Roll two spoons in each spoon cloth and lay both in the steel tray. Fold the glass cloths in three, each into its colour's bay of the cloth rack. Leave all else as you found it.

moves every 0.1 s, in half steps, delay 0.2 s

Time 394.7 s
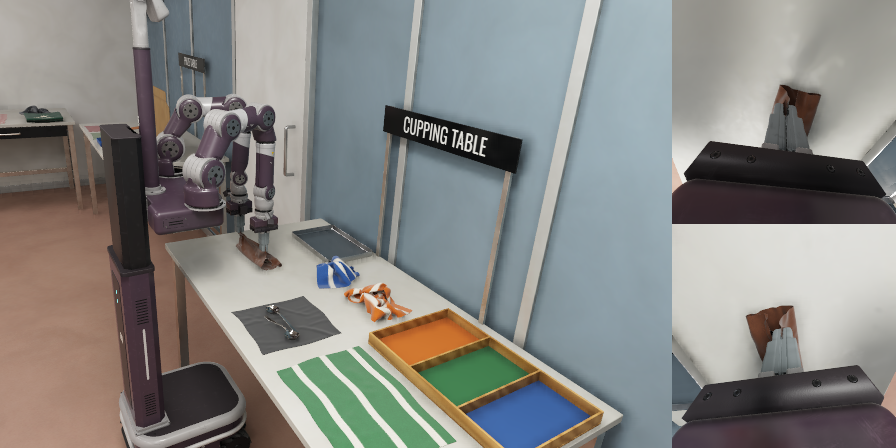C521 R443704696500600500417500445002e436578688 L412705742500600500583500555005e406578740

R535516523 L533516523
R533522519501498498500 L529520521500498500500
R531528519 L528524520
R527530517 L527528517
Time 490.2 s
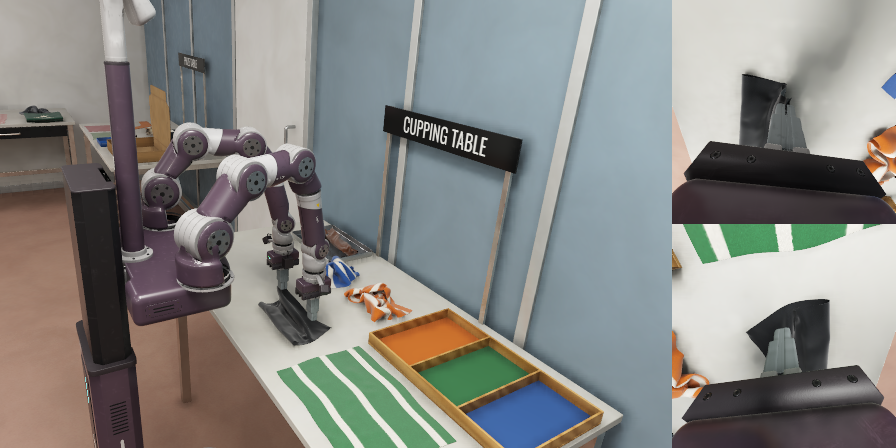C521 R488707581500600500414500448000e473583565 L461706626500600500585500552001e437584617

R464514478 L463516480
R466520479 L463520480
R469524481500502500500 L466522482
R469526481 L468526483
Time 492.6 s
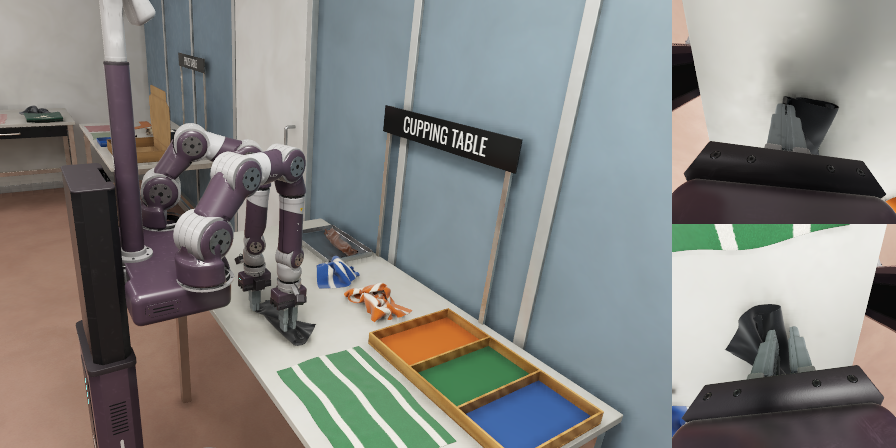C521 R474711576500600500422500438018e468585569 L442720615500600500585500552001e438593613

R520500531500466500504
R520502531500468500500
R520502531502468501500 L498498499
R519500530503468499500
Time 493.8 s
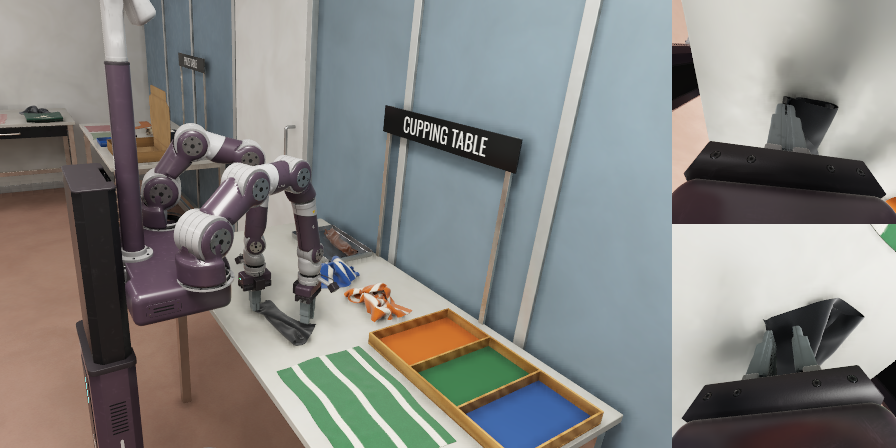C521 R487718596500600499465499406024e471595575 L443720615500600500585500552001e438593613

hold
R498498499
hold
hold
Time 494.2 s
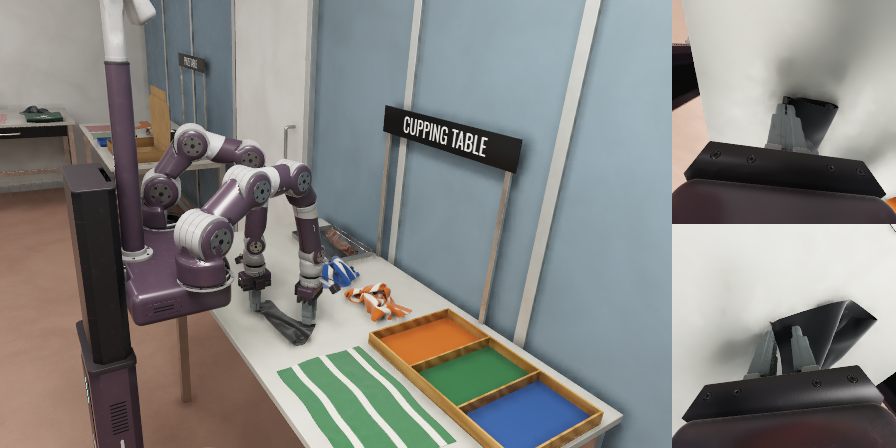C521 R487718597500600500465500406024e472596575 L442720615500600500585500552001e438593613

R498504499
R496510499
R496512499
R494512498
R494512498
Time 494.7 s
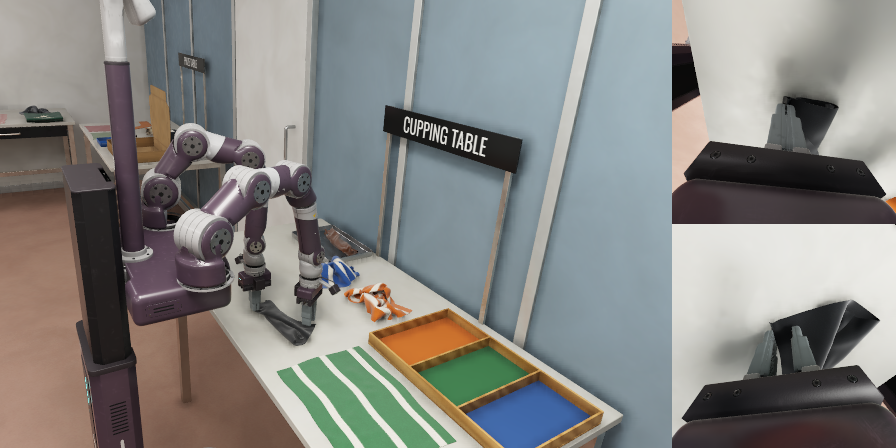C521 R487720597500600500465500406024e472598576 L442720615500600500585500552001e438593613

R497510498
R498508499
R498506499
hold
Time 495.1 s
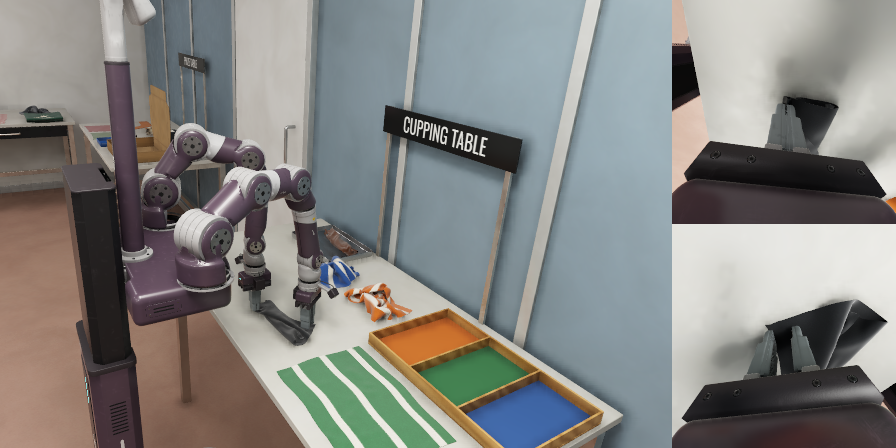C521 R486723597500600500465500406024e472600576 L442720615500600500585500552001e438593613

hold
R498504499500500500493
hold
hold
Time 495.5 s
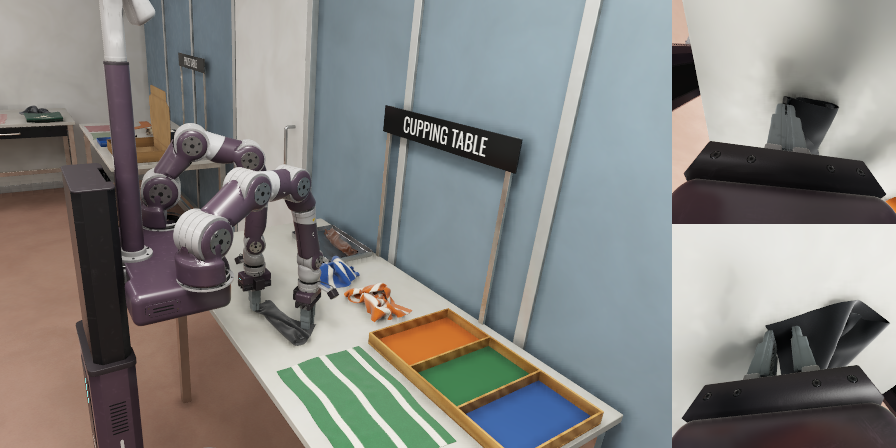C521 R487723597500600500465500406017e472600577 L442720615500600500585500552001e438593613

hold
R498504496499500502496
hold
hold
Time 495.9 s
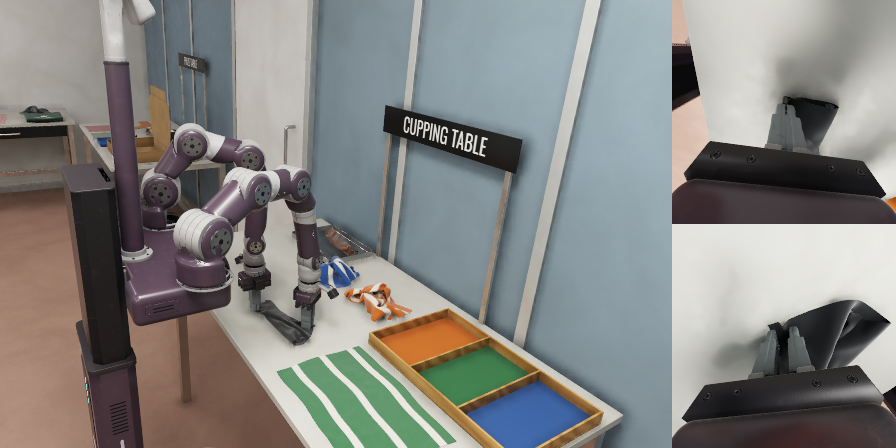C521 R487723597500600500465500406013e472601576 L442720615500600500585500552001e438593613

hold
R498504496500500500496
hold
hold
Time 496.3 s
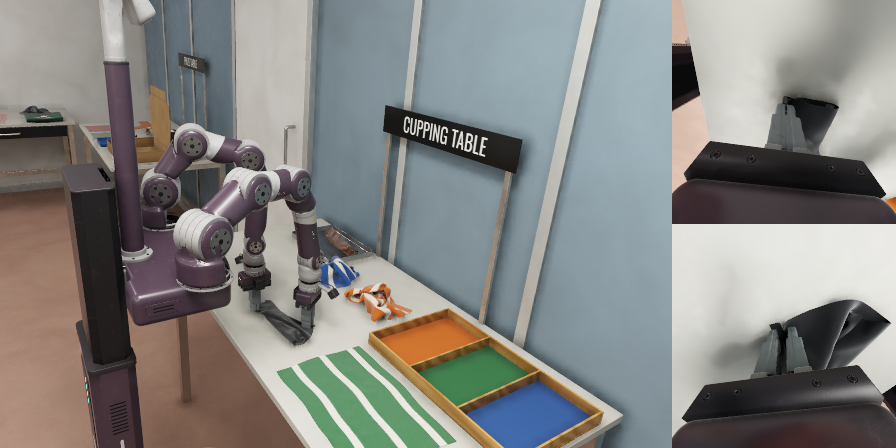C521 R487723597500600500465500406008e472601576 L442720615500600500585500552001e438593613

hold
R498504496500500500497
hold
R496504495499502502505
hold
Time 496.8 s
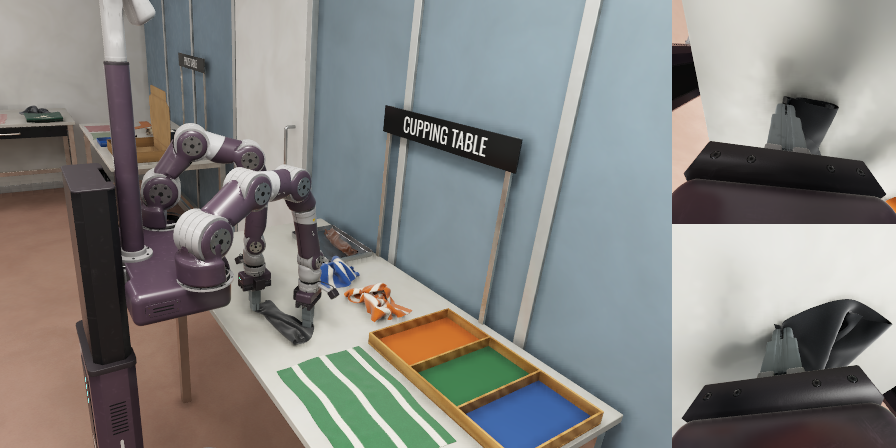C521 R487723597500600500465500406002e472600576 L442720615500600500585500552001e438593613

R498504496500500500495
hold
hold
hold
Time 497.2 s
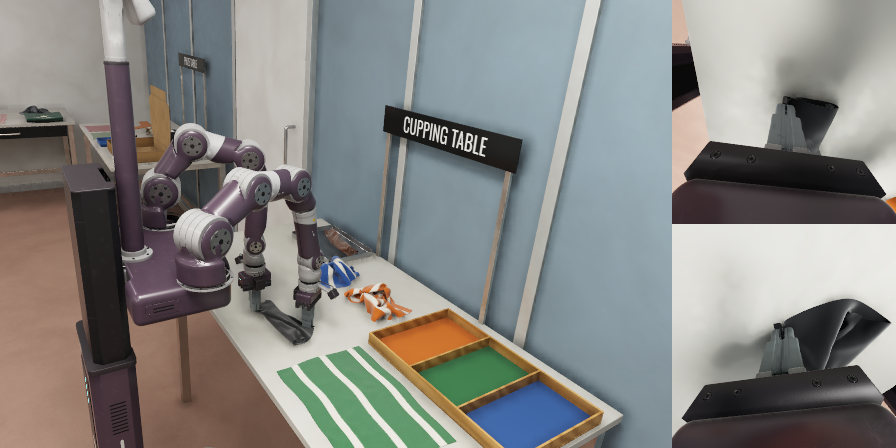C521 R487723597500600500465500406005e472600576 L442720615500600500585500552001e438593613

hold
hold
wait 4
R497498493500504500500
R495488489500508500500
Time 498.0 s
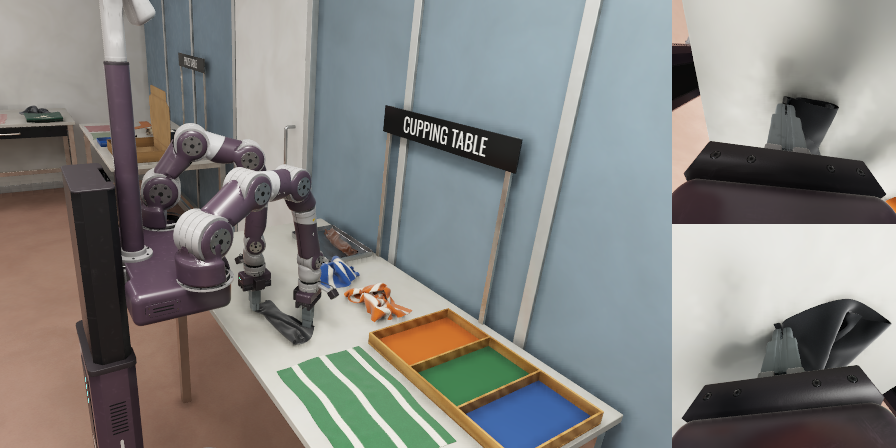C521 R487723597500600500465500406002e472600576 L442720615500600500585500552001e438593613

R496476488500512500500
R495466487499516502500
R492466483499516502500
R490468479498516499500
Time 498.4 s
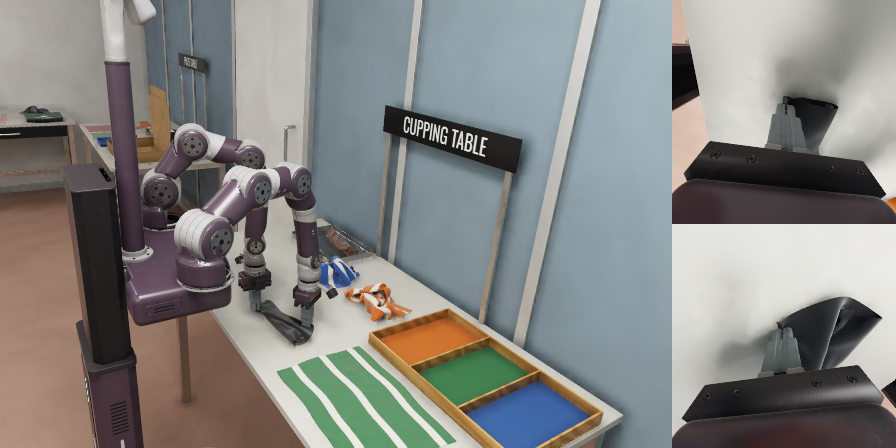C521 R486720595500600500458500409002e471596575 L443720615500600500585500552001e438593613

R488472475498516499500
R486476471499516502500
R484480470499516502500
R481484468500516500500
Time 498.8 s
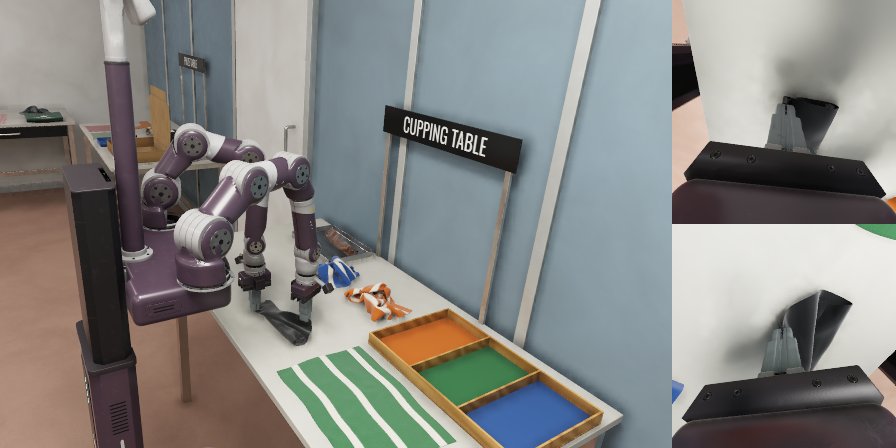C521 R484712589500600500446500416002e470588572 L442720615500600500585500552001e438593613

R479490466500516500500
R479496466500518500500
R476504467500518500500
R478508468500518500500
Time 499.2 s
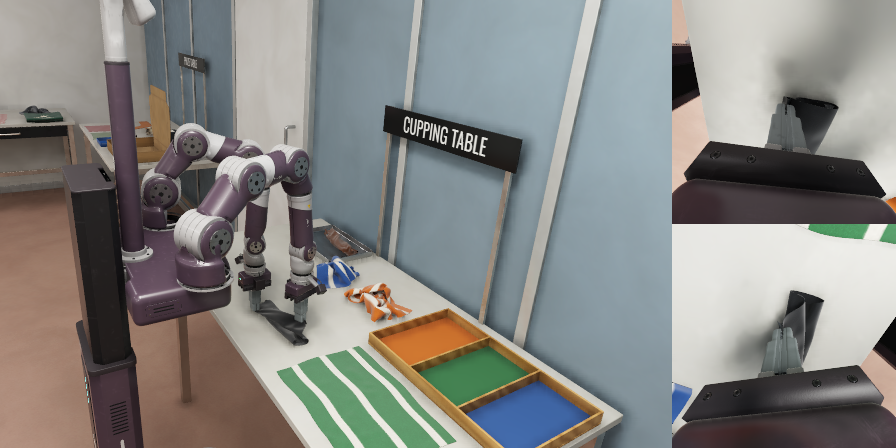C521 R480710583500600500437500423002e470585570 L442720615500600500585500552001e438593613

R479514471499518502500
R479520474499518502500
R478524475500520500500
R481522478500522500500
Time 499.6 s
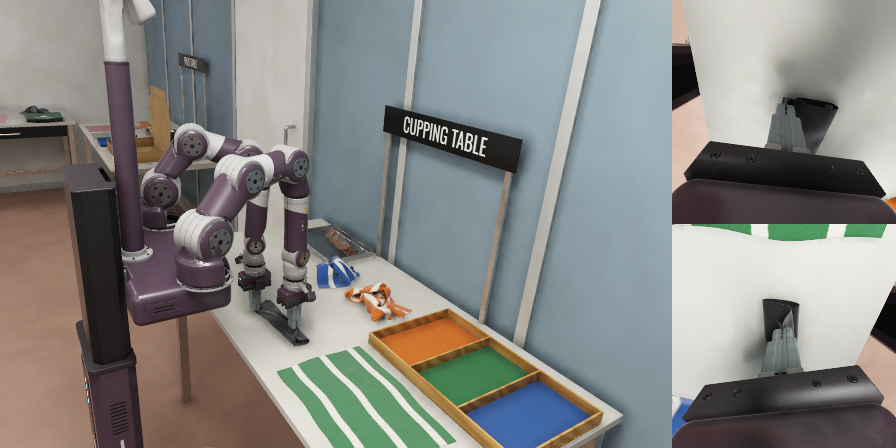C521 R475713576499600500426499432002e470587569 L442720615500600500585500552001e438593613

R484520482500520500500
R487518484500516500500
R491514489500512500500
R493510493500510500500
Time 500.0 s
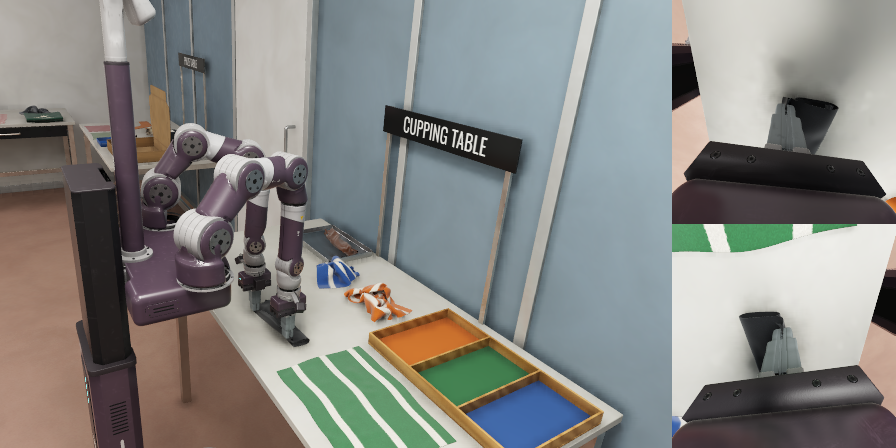C521 R472718572500600500417499445002e469592569 L442720615500600500585500552001e438593613

hold
hold
hold
R497504498 L500502500
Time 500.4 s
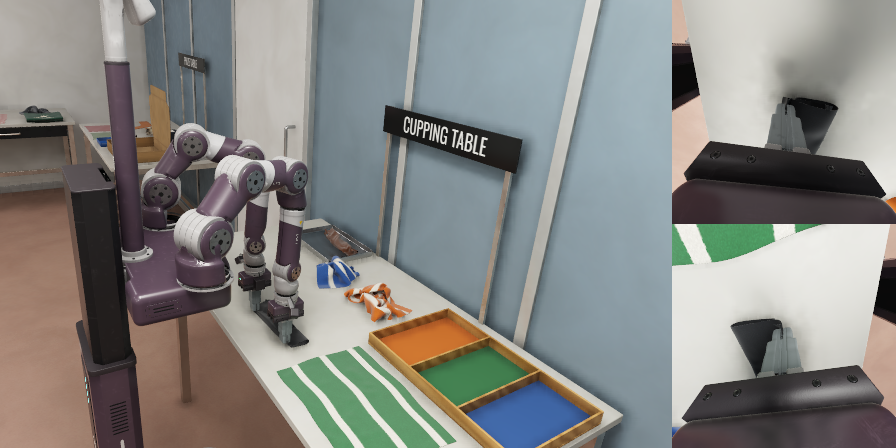C521 R471720571500600500414499449002e469593569 L442720615500600500585500552001e438593613

R495508497500500500515 L500506500500500500515
R493508495501500498508 L498506499500500500509
R496504495501500498510 L495502497500500500508
R495498497 L493498495
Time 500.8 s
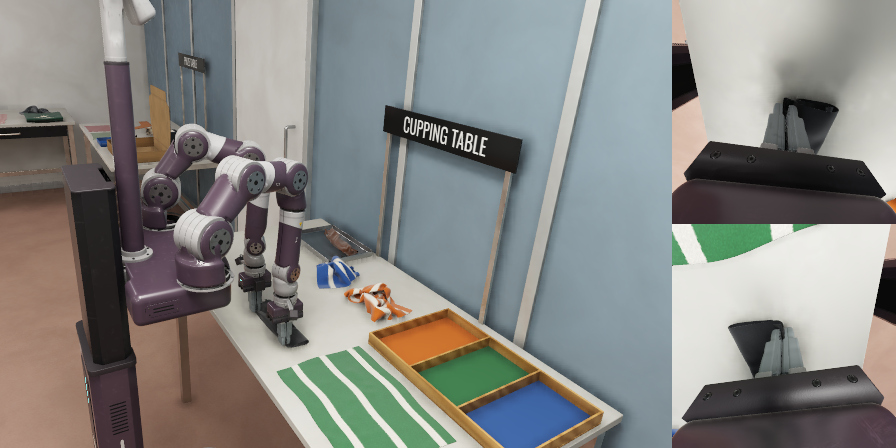C521 R470722570500600500414500449010e469595570 L443722615500600499585500552010e438594614

R495494497 L495494497
R497488498 L497488498
R498480499 L500480500
R500468500 L502470501
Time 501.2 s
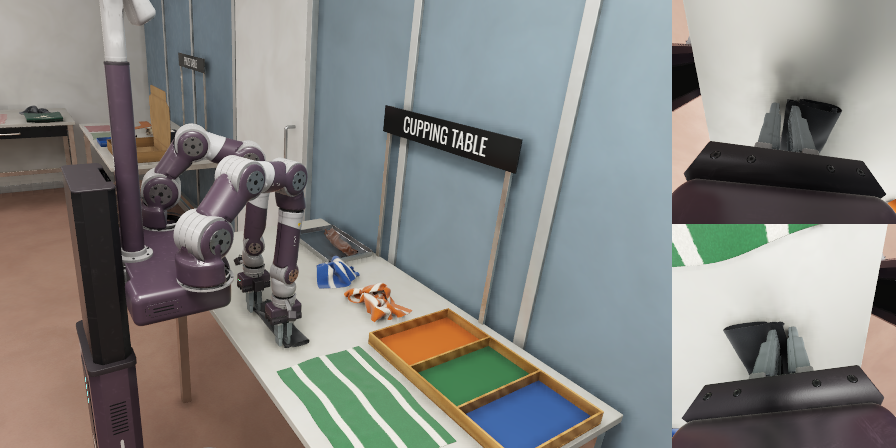C521 R469721570500600500414500449015e469594570 L442720614500600499585500552015e438593613

R504462501500500500510 L502462504502500501510
R514466500 L510466514
R526476501499498502509 L519476522500500500509
R537488503 L524488529
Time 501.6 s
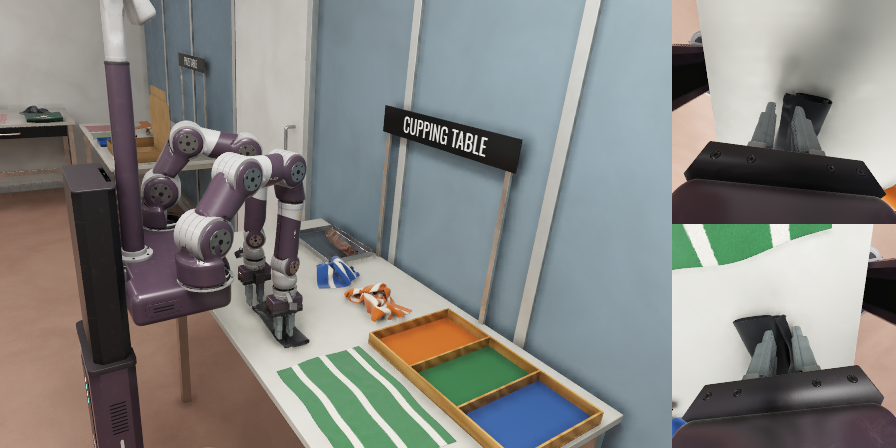C521 R471713570500600500414500449025e468586567 L443713616500600500585500552025e435587613

R539500507500498500500 L527498531
R532508507 L525506524
R522508507 L516510516
R512508503 L510510510
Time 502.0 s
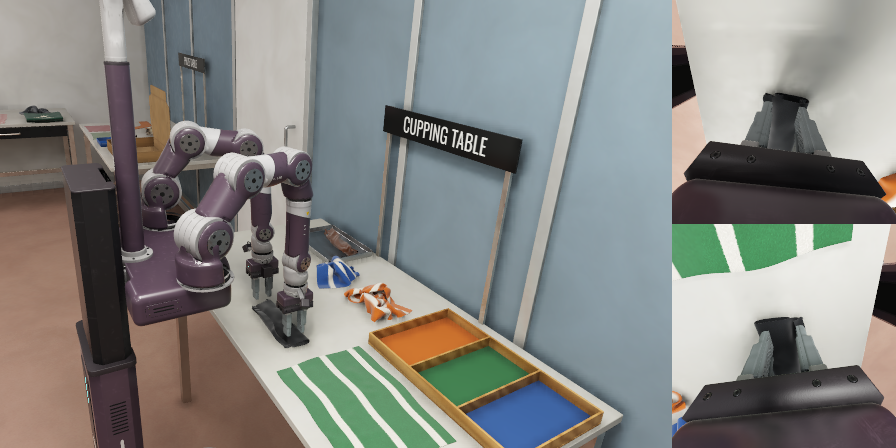C521 R479713572500600500415499448034e473586565 L449713622499600499585501552034e436587617

R509506504 L507508505
R503504502 Le541498514
Le540494513
Le539494514
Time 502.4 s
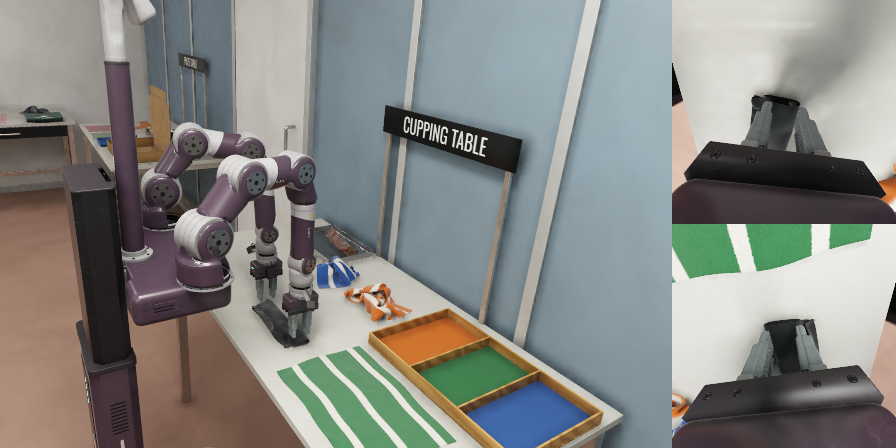C521 R481715573500600500415499448034e474588565 L451715624500600500585500552034e437589619

Le539494514
Le536496515
Le536496515
Le536496515
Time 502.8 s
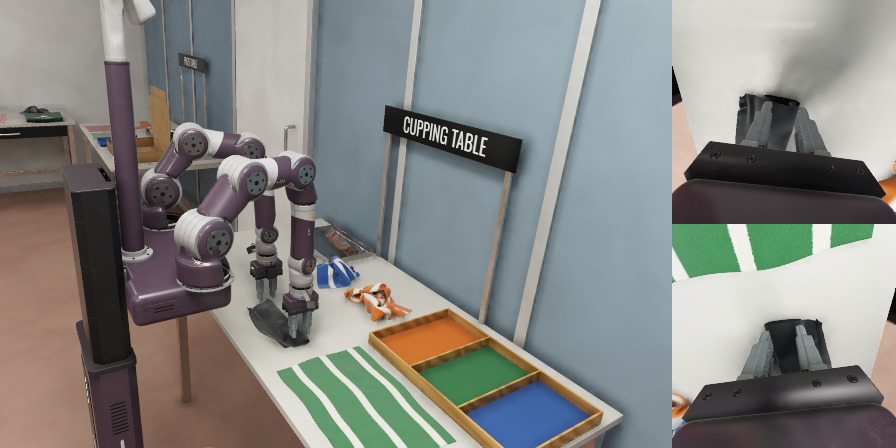C521 R481715573500600500415500448034e474588565 L451715624500600500585500552034e437589618

Le536496515
Le536496515
Le536496515
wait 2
R498506499 L498506499
R498512499 L498512499
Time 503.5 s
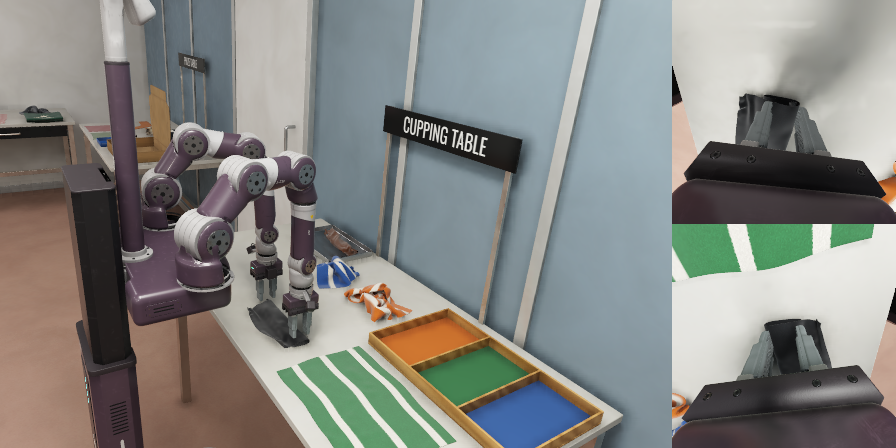C521 R481715573500600500415500448034e474588565 L451715624500600500585500552034e437589618

R500514500 L497514498
R498514499 L495514497
R498514499 L497514498
R498514499 L499514497
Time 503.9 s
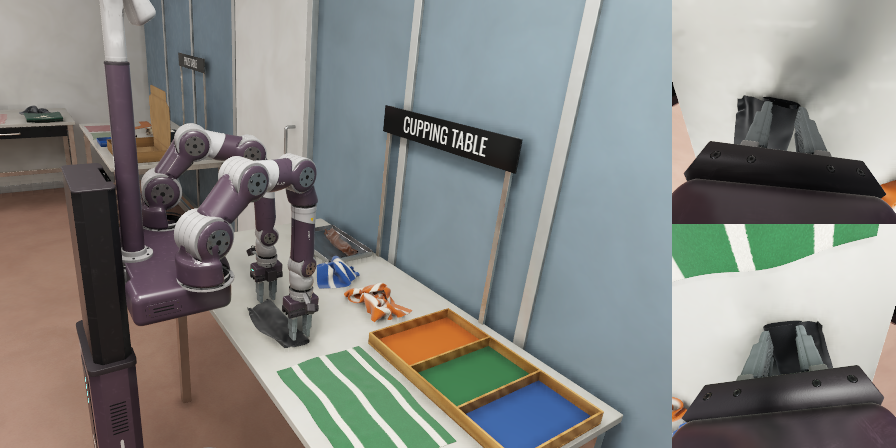C521 R481718573500600500415499448034e475592566 L450718623500600500585501552034e438592619

R498514499 L499514497
R498512499 L498512499
R498510499e503506502 L498510499e494512498
R497510498e505506503 L496508499e492512497
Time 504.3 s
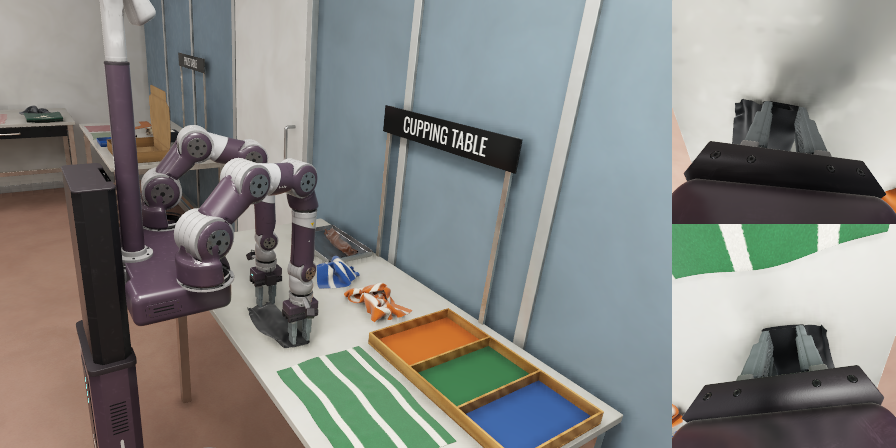C521 R481721573500600500415500448034e476595567 L450721623500600500585500552034e439595619

R498510496 L496506499
R498506499 L498504499
L498504499
hold
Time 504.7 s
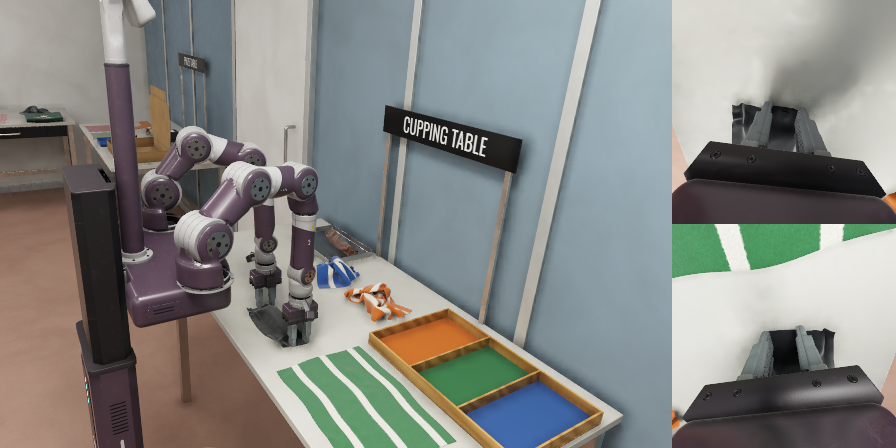C521 R481723573500600500415500448034e476596567 L450723623500600500585500552034e438597619

hold
R499506497500500500492 L498504499500500500492
hold
R497506498 L496504495
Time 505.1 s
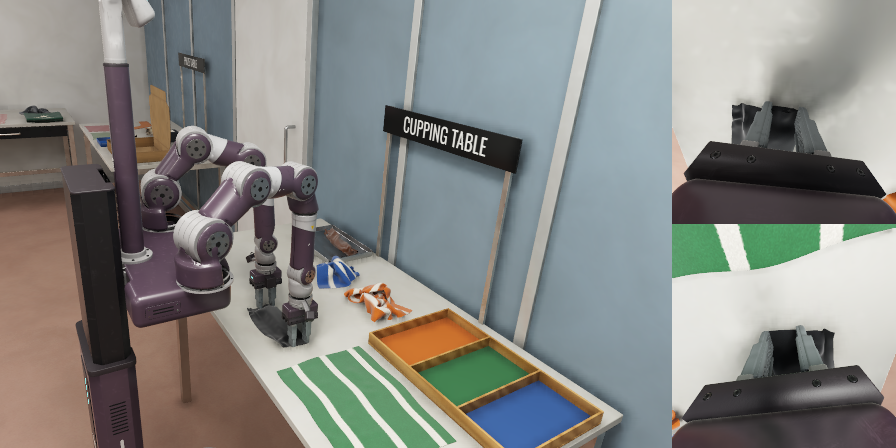C521 R481723573500600500415500448034e476596567 L450723623500600500585500552031e438597619

hold
R498506499499500502495 L497504498501500503495
hold
R497506498500500500500 L497504498
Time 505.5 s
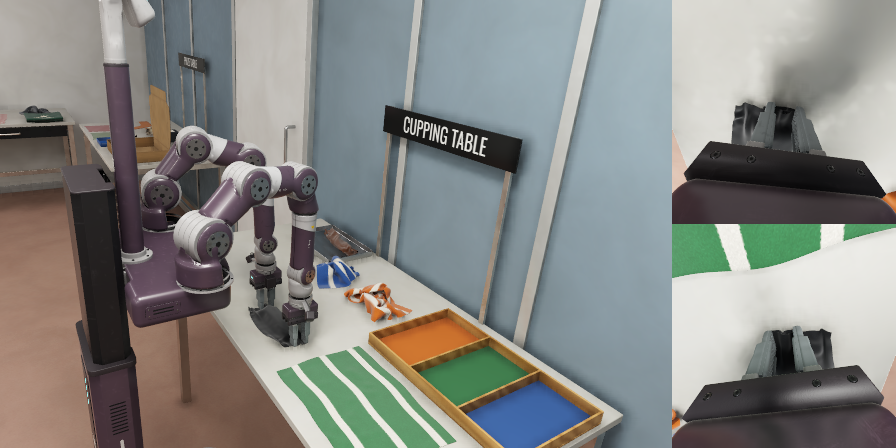C521 R481723573500600500415500448022e476596567 L451723623501600500585499552021e438597618

hold
R498506499500500500493 L497504498500500500494
R497506501 L497506498
L495506497
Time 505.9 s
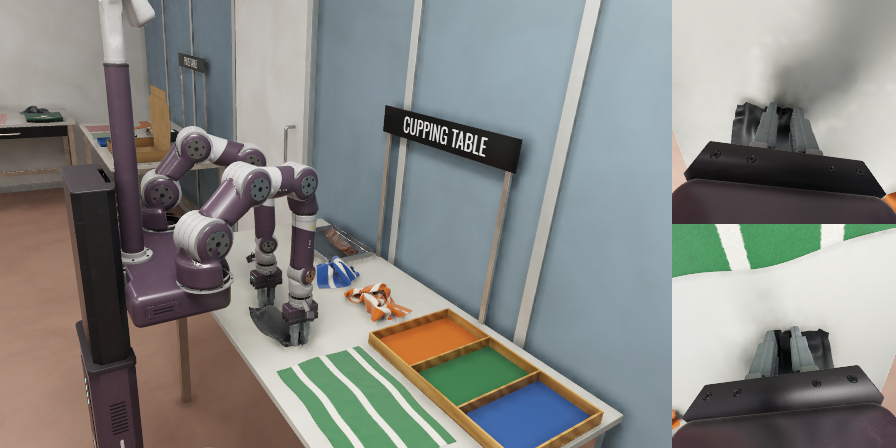C521 R481723573500600500415500448015e476596567 L451722623500600500585499552016e438597618

hold
R497506498500500500495 L497506498499500502494
R496506499
hold
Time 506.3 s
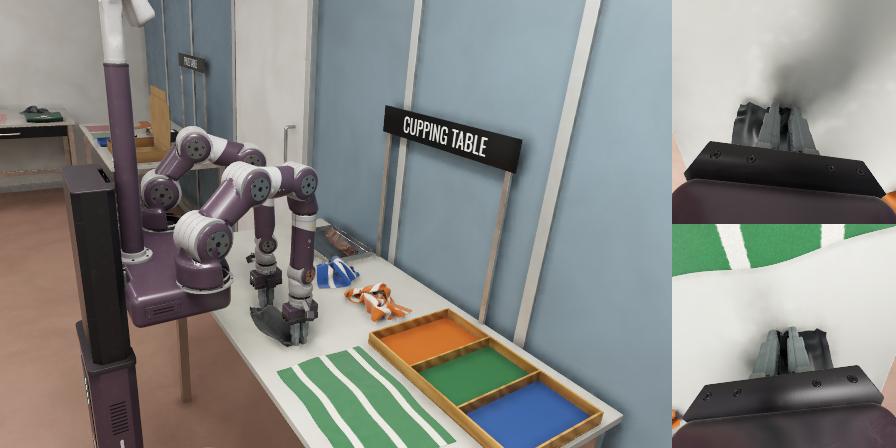C521 R481723573500600500415500448011e476596568 L451722623501600500585499552011e438597618

hold
R498506499499500502496 L495508497499500502496
R497506501
L497508498
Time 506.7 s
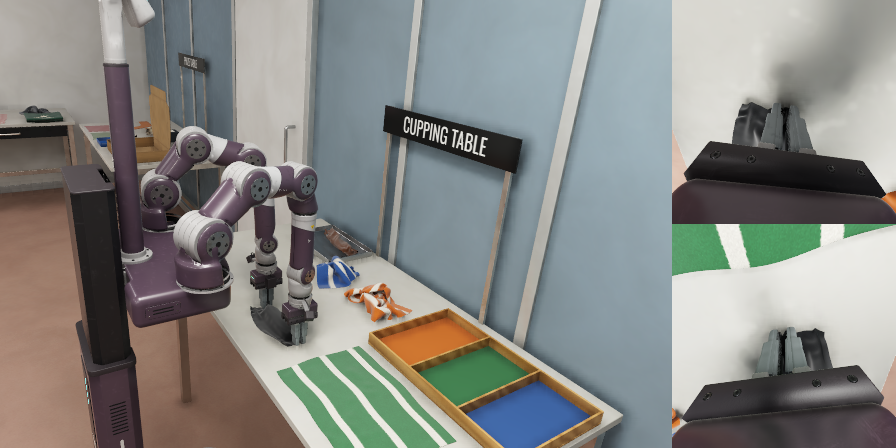C521 R481723573500600500415500448007e476596568 L451722623501600500585500552007e438597618

R497506501
L498508496
R497506501
hold
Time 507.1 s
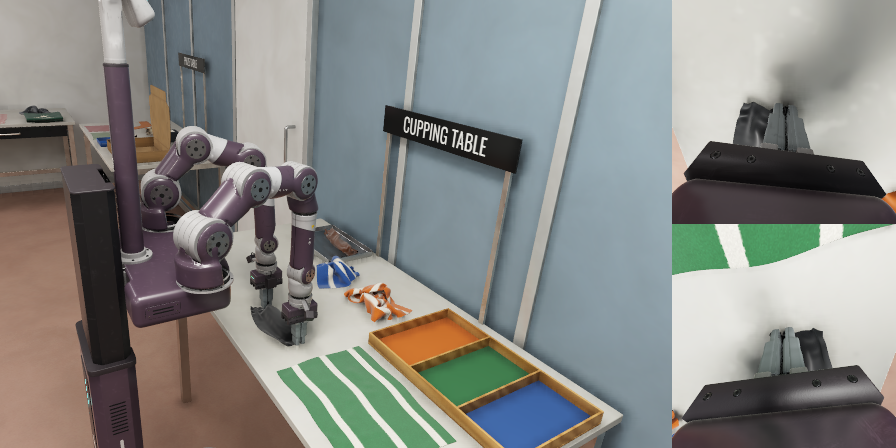C521 R481723573500600500414500448007e476596568 L451722622500600500585500552007e438597618

hold
hold
hold
hold
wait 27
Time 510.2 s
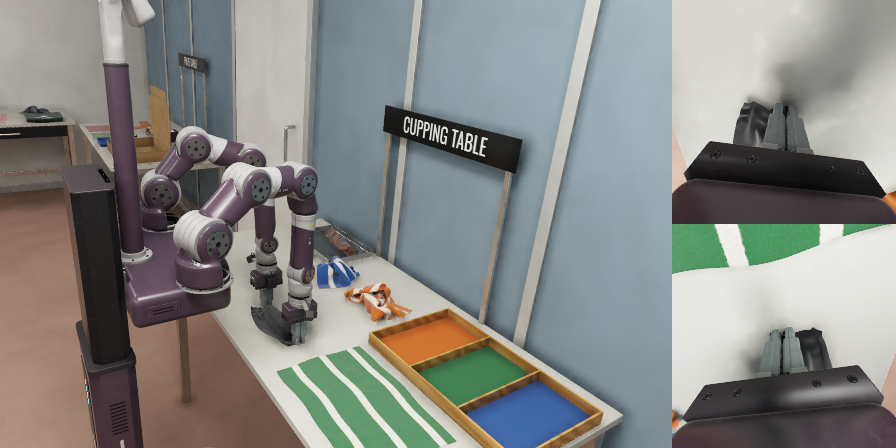C521 R481723574500600500415500448007e476596568 L451722622500600500585500552007e438597618

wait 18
R498498499 L497500501
R497492501 L498492499
R499486502 L499488497
R498482499 L498486496
R498488499 L498490499500502500495
L498496499
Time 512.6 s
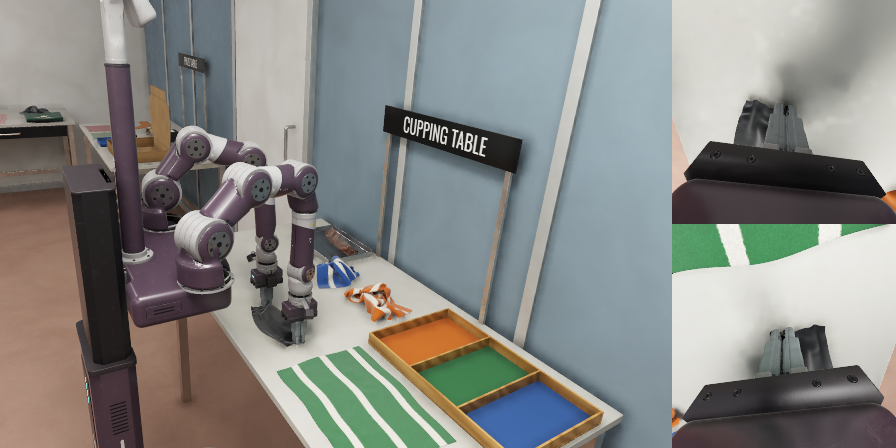C521 R481721574499600500415500448006e476593568 L451721622500600499585500552005e437594617

hold
hold
hold
hold
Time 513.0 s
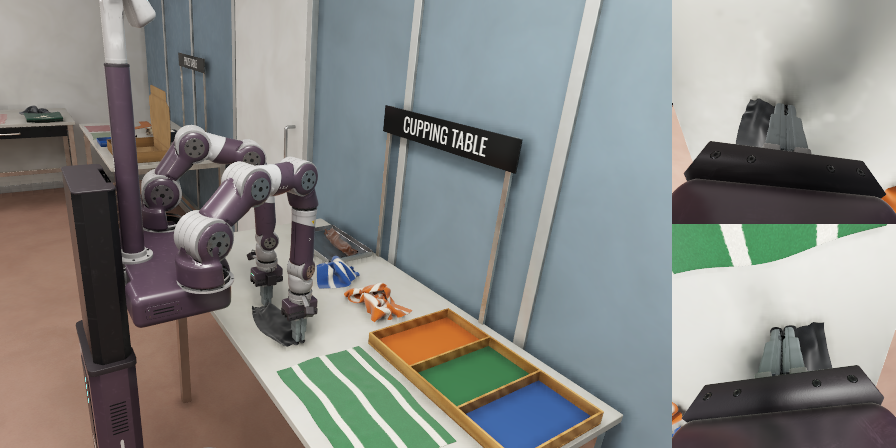C521 R481720574499600500415499448006e476593568 L451720622500600499586500552003e437594617

Re495502494
hold
hold
B500501500
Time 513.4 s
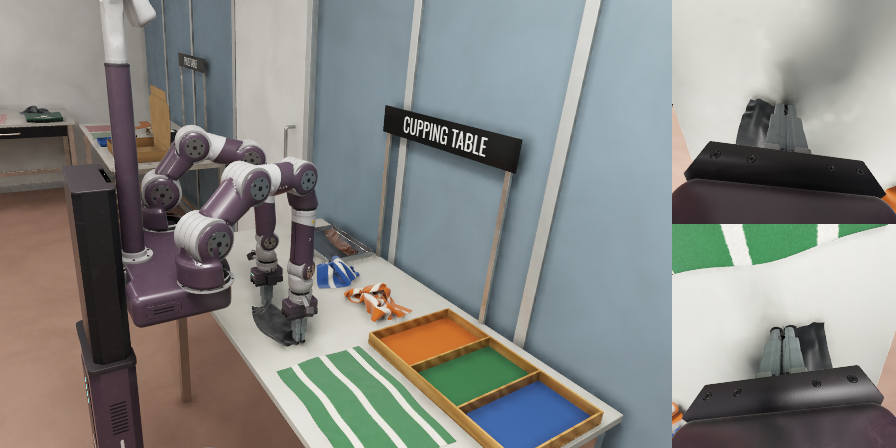C521 R481720574500600500415500448006e475593568 L451720622500600499586500552003e437594617

B501502500
B501502500
B501502500
B501502500
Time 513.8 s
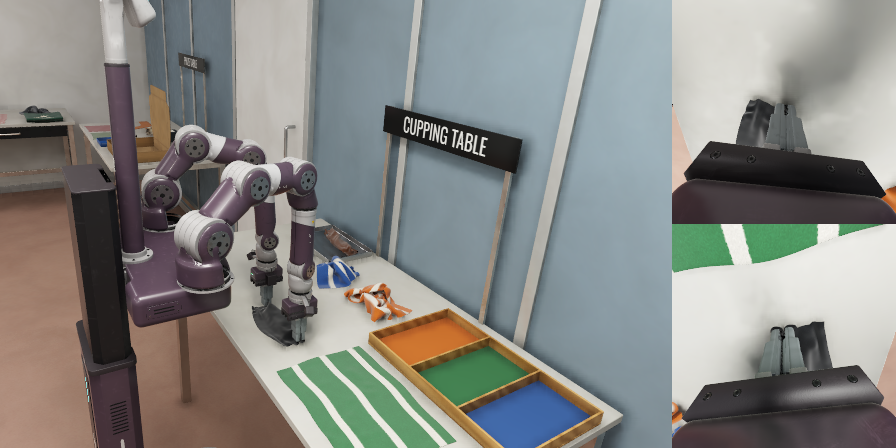C521 R481720575500600500415500448006e475593569 L451720623500600499586501552003e437594618

B501503500
B501503500
B501503500
B502504500
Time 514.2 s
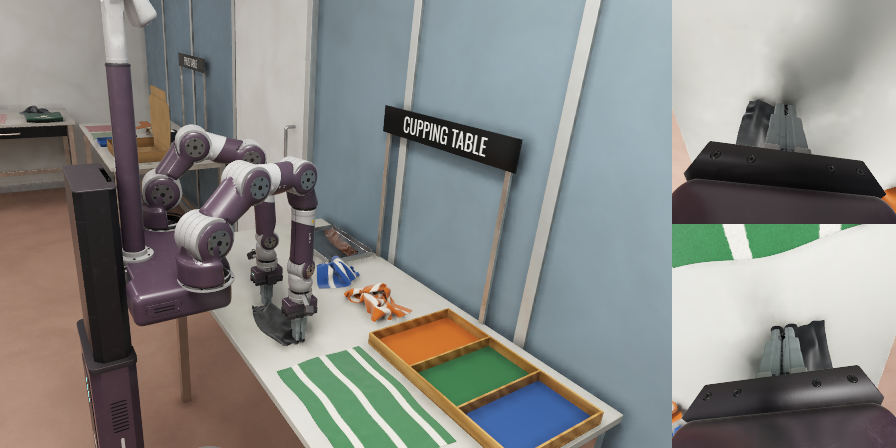C521 R480720576500600500415500448006e475593570 L451720624500600499586500552003e437594619

B502504500
B501504500
B501504500
B502504500
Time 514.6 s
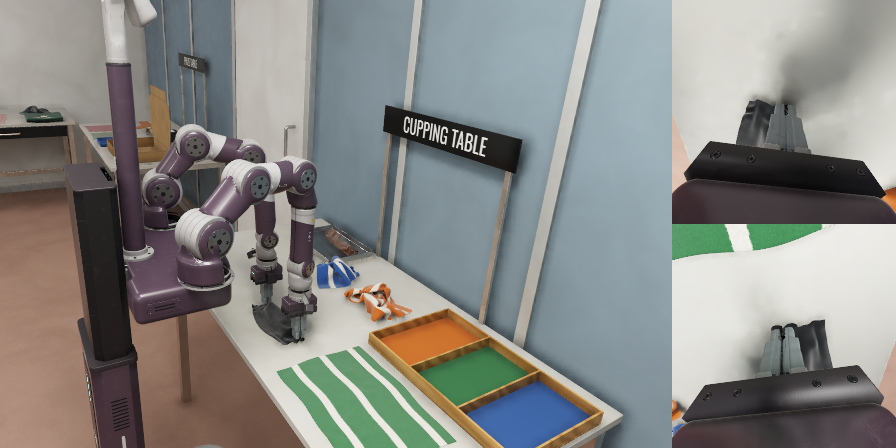C521 R480720578499600500415499448006e475593572 L450720626500600499586501552003e437594621

B502504500
B502505500
B502505500
B502505500
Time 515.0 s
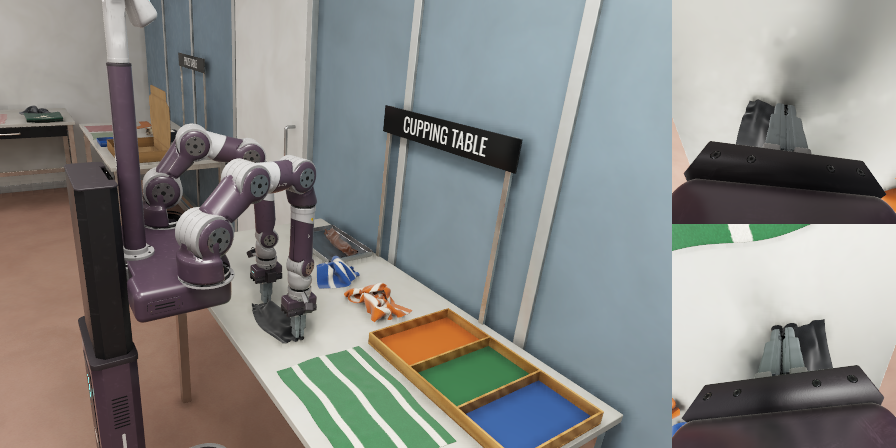C521 R480720580500600500415500448006e474593574 L450720628500600499586501552003e436594623

B502505500
B502505500
B502505500
B502505500
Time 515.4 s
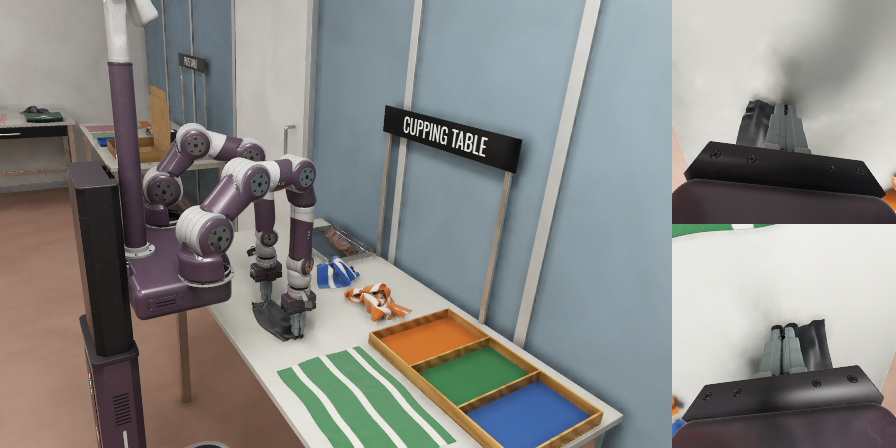C521 R479720582500600500415500448006e474593576 L450720630500600499586500552003e436594625

B502505500
B502505500
B502504500
B502504500
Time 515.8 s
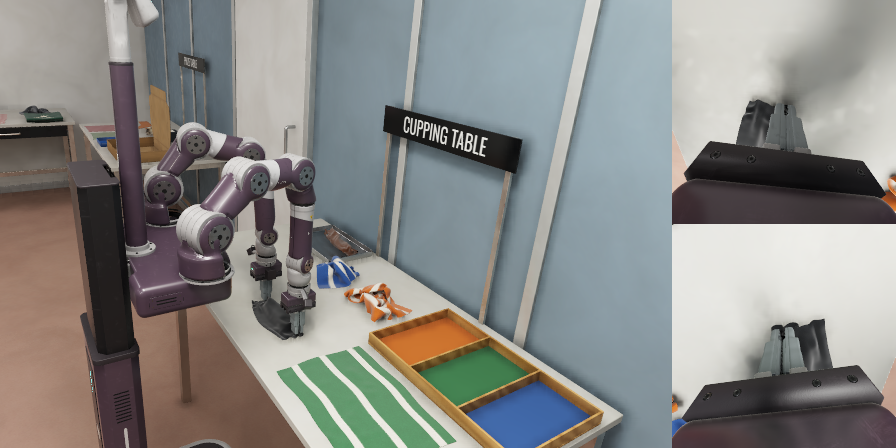C521 R479720584500600500415500448006e474593578 L449720633500600499586501552003e436594628

B502505500
B502505500
B501504500
B501504500
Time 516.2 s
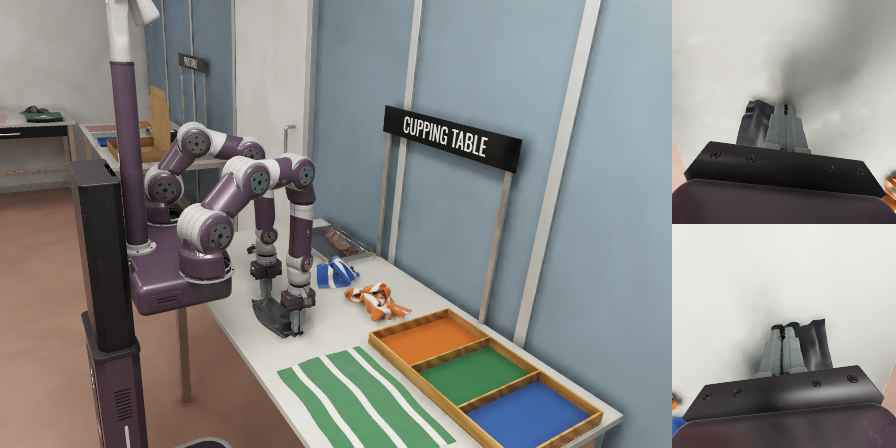C521 R479720586500600500415500448006e473593581 L449720635500600499586501552003e435594630

B502504500
B502503500
B501503500
B501503500
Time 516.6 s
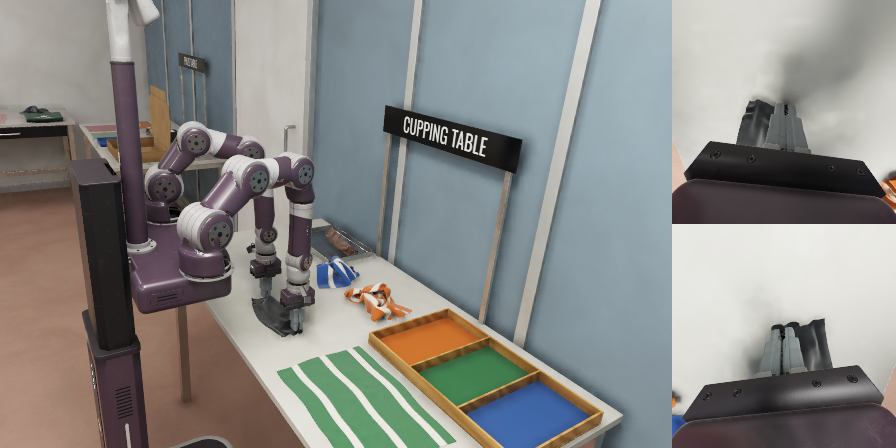C521 R478720588500600500415500448006e473593582 L449720636500600499586500552003e435594632

B501503500
hold
B501502500
hold
